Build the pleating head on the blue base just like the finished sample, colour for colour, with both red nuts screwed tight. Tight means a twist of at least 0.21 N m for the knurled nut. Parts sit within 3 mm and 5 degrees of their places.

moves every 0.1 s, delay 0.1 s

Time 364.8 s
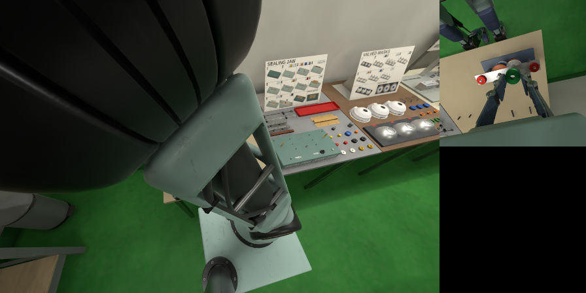C556 R466636323500600500403500475036e494504267

R497506500
R499507500
R500508500
R500510500
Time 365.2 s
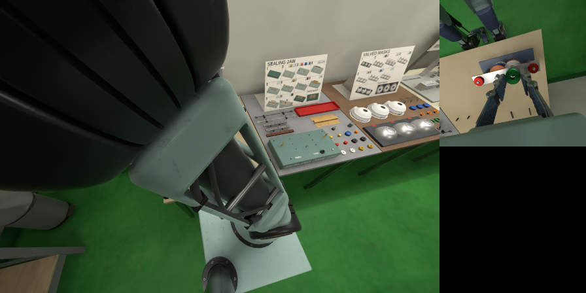C556 R464639323501600500403501475036e491506268

R501511500
R501509500
R501505500
hold
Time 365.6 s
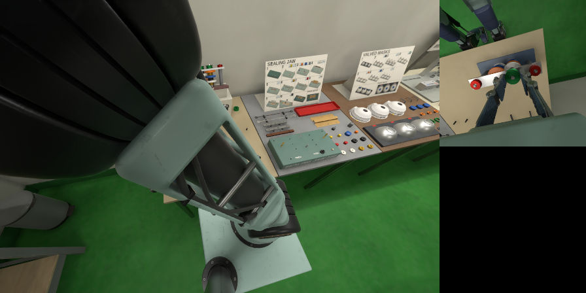C556 R465643323500600500403500475036e488507269

hold
R500500500500500500520
hold
hold
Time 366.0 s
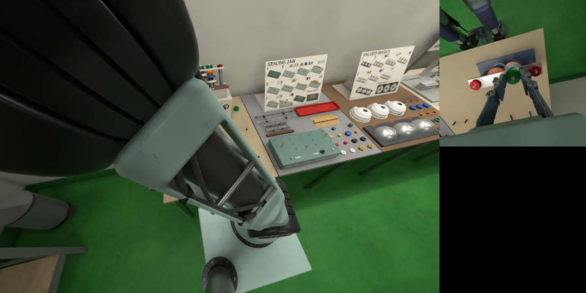C556 R465644323500600500403500475038e488507270

hold
hold
hold
R501499501
R501492501
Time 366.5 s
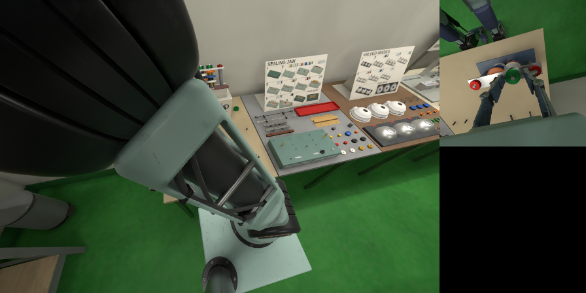C556 R464644323500600500403500475055e488507269

R502485502
R504485505
R509488511
R514491518500499500500
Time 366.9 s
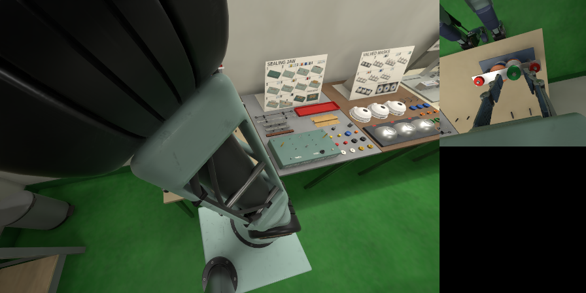C556 R465639324500600500403500475056e492505269

R520494525501498500500
R527497533502495500500e501501516
R532499540502493501500e500502521
R533500542502491501500
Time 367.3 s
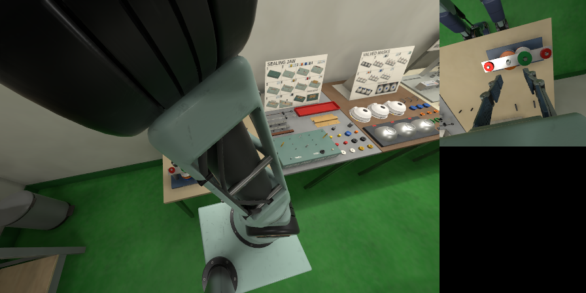C556 R474636335500600501404500471056e494504274

R534500543503490501500
R533500541504490501500
R534500542504489501500
R533500541503489501500
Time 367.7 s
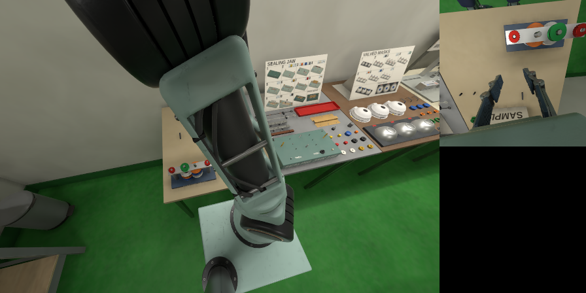C556 R489635354497600505410500457056e496506286

R533500542503490501500
R534500543504490502500e508509531
R534500542504489502500
R534500542503489502500
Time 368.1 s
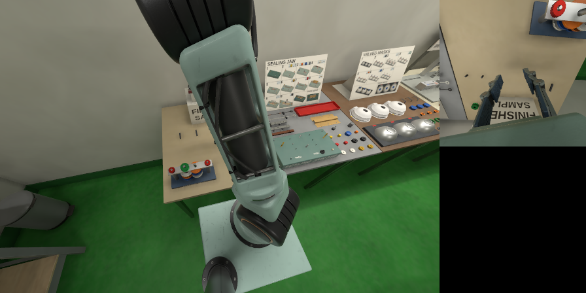C556 R502636370495600508416500445056e499509300

R534500542503490502500
R534500542503490502500
R534500543503489502500
R531502545504489503500
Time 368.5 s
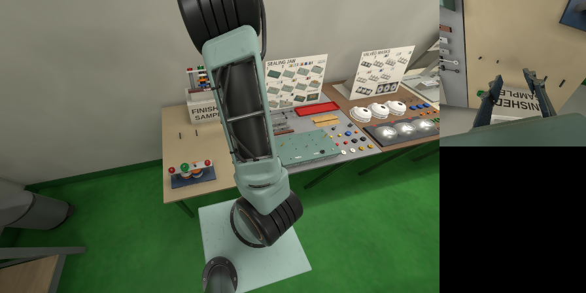C556 R519635392490599510428500430056e506515316

R528505546504490503500e519524535
R522509547503490502500
R515514549503490502500
R509518551503490503500
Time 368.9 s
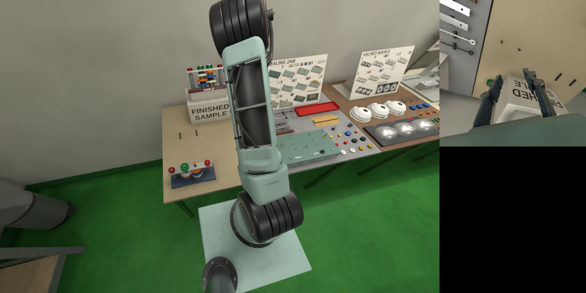C556 R531638412484598511441500419056e515526332

R504520551503490503500
R501521549503492502500
R500521547502494502500
R500520541
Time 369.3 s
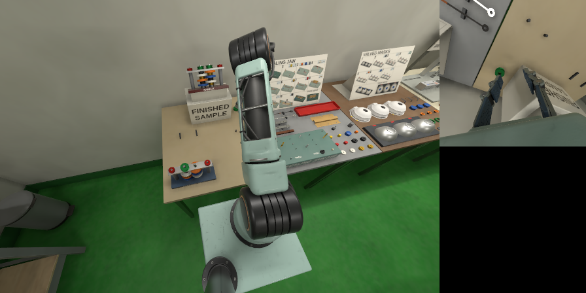C556 R534646433479597511453500412056e524546348

R500518531502499501500
R499514519
R499511510
R498506505
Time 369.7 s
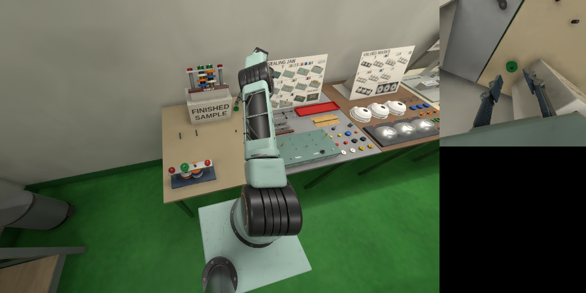C556 R534654447477597511457499410056e532566356

hold
hold
hold
R498506500
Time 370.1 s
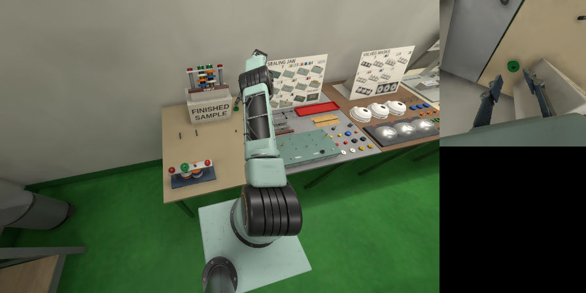C556 R534655448477597512456500410056e532568356

R496513501
R495520501
R496522502
R498521501
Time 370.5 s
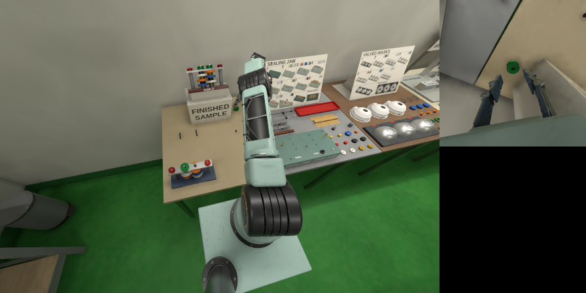C556 R532660448477597512456500410056e532571357

R499517500
R500513500
R500509500
hold
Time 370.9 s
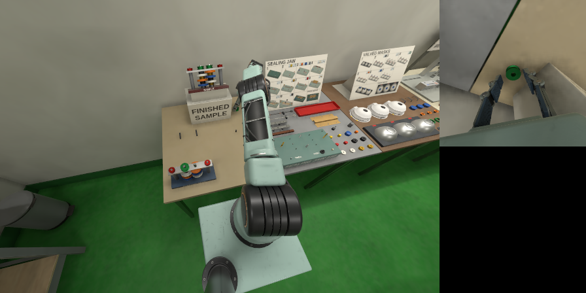C556 R532668449477597512456500410056e532576357

hold
hold
hold
R500500500500500500470
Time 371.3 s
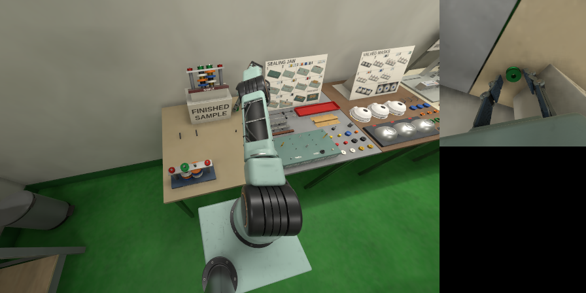C556 R532669449477596512456500410056e532577357

hold
hold
hold
hold
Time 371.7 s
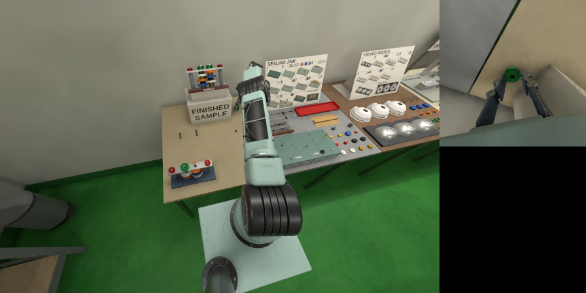C556 R532669449477596512456500410037e533577357

hold
R500499500
R500492499
R500483497e494484498
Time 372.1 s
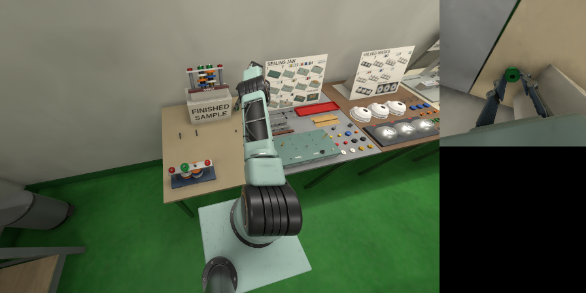C556 R532669448477597512456500410036e533577357

R499473488500499500500e486466494
R499467477500498499500
R499464466499496499500
R498465459499494500500
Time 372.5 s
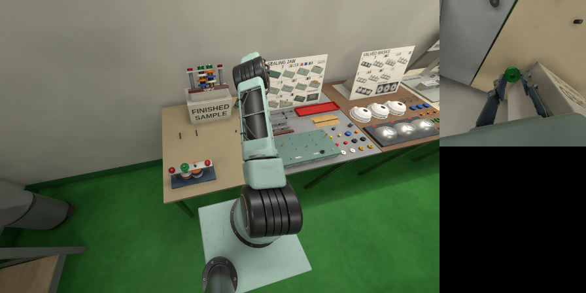C556 R531657441477596512458502409036e527561354

R498467456499493500500
R498468456498492500500
R496469456498491500500
R494472455498490500500
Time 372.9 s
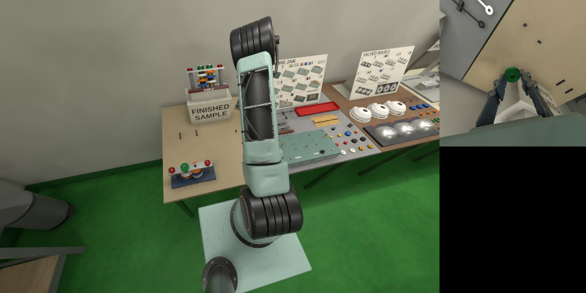C556 R531642422476596510468502405036e523537343

R488478453498490500500e491466469
R482483452499491500500e489469468
R476490453499491500500
R473496454498491500500
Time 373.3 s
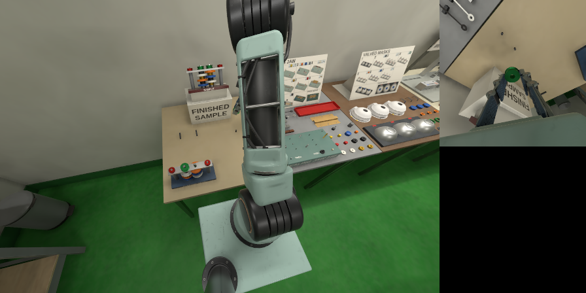C556 R525633402474596507481502402036e520520328

R471499455498491500500
R470500455499491500500
R470500455499491500500
R470500455499491500500
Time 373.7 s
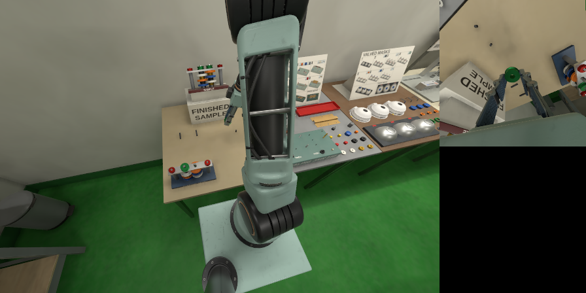C556 R512633381474597503494501400036e518510314

R470499455499491500500
R470499455499491500500
R470500455499491500500
R471500456500491500500
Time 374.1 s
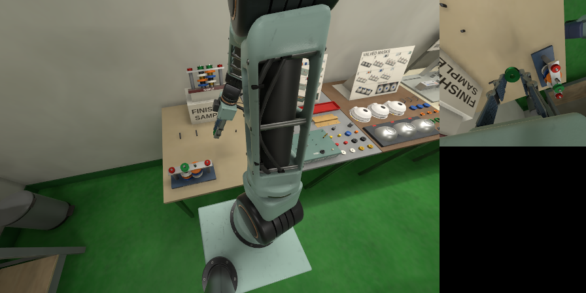C556 R499632361475597499508501400036e518504301

R471500455500491500500
R471500455499492500500
R472500457499493500500
R474500459499495501500
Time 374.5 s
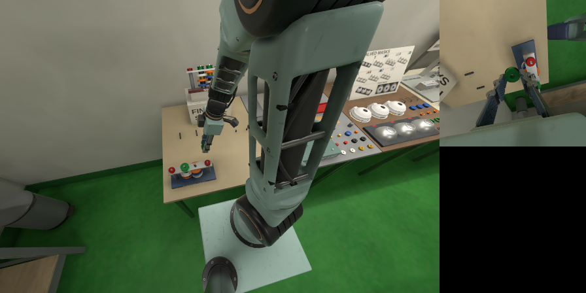C556 R486633341475597496520501402036e520499289

R477501464499497501500
R482503472499498500500
R488506483
R494508492
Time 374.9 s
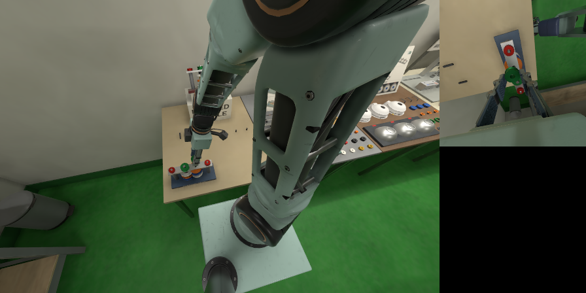C556 R477634327475597494525501403036e521498282

R498505497
hold
hold
hold
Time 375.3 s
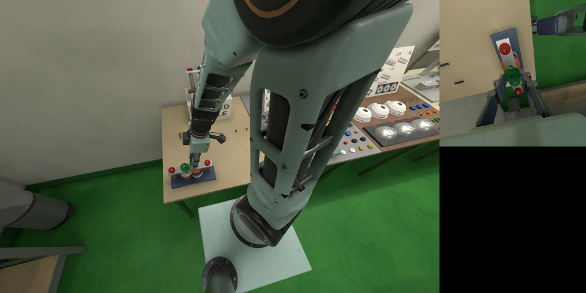C556 R476635325475597494525500403036e520498283

hold
R500503501
R500506501
R500507501
R501507500
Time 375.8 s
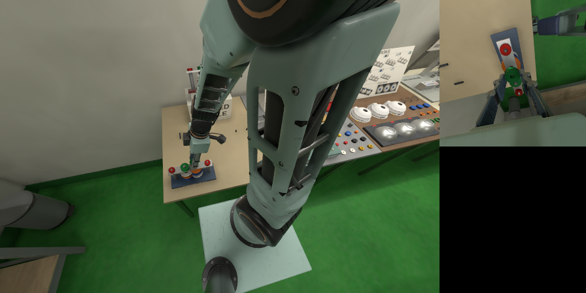C556 R476637326475597494525500403036e519498284

R501508500
R500510500
R501511500e490503507
R501509500
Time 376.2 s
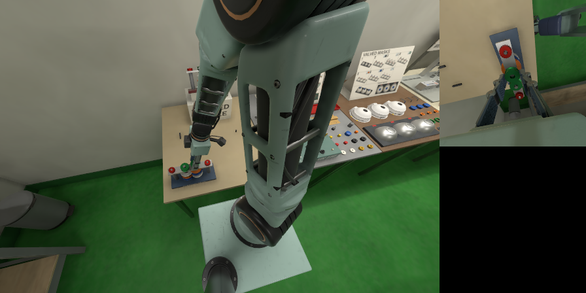C556 R476641326475597494525500403036e517500287

hold
hold
R501500500
hold
R501500500500500500534
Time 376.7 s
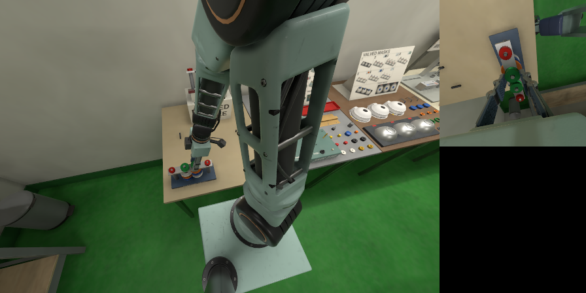C556 R476643326475597494525500403036e514500289

hold
R500500500
hold
hold
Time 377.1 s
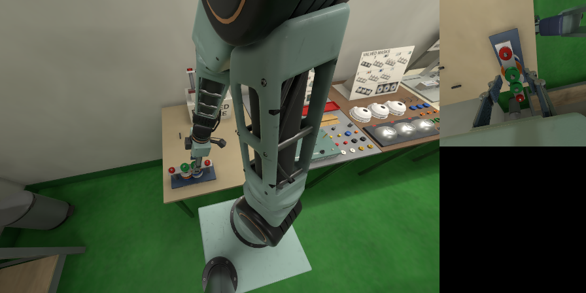C556 R476643326475597494525500403066e514500289

hold
R500499500
R500492501
R499484503
R497476510501500496500
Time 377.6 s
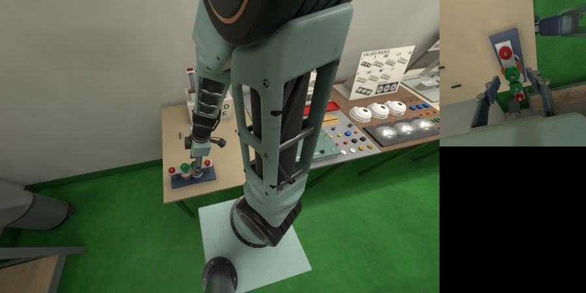C556 R476642326475597494525500403070e515500287

R495470520502500491500
R494469529503500487500
R494470535504500485500
R494476532503500487500
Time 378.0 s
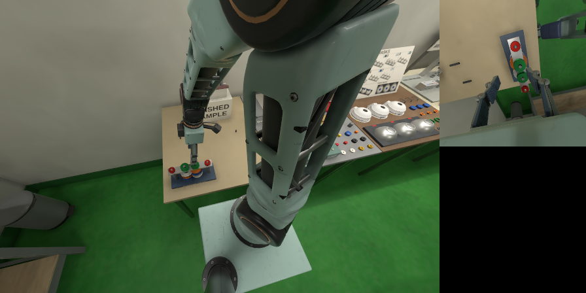C556 R474629334486599497525500403070e517498282

R495481526502500491500
R497487519501500495500
R497492512
R498497506
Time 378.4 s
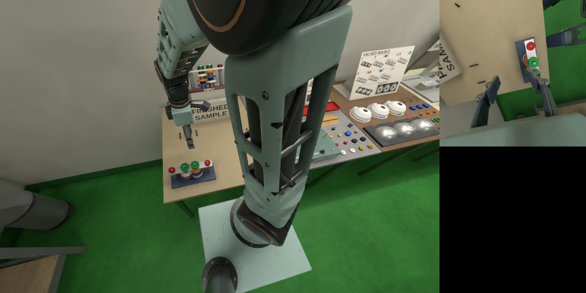C556 R472620345500600500525500403070e512500285

hold
R500500500
hold
hold
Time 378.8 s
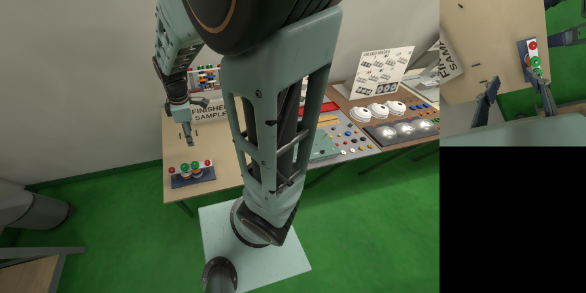C556 R472619346500600500525500403070e512500286

hold
hold
hold
hold
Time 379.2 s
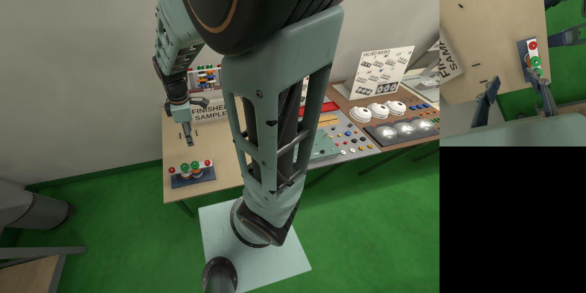C556 R472619346500600500525500403070e512500285

hold
hold
hold
hold
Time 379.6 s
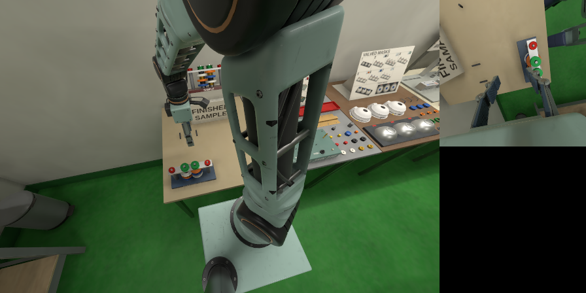C556 R472619346500600500525500403070e512500285

done
